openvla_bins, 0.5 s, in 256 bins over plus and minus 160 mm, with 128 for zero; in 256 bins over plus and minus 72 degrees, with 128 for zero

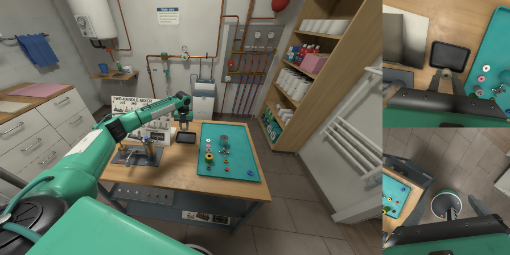R 522 182 303, 0 76 65, 57 53 -62, 110. L -45 5 827, 0 77 64, 100 5 -6, 28. Base. Camera 1478, 0 -76 -65

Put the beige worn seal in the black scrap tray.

128 128 128 128 128 128 255 143 159 173 128 128 128 53 128 128 128
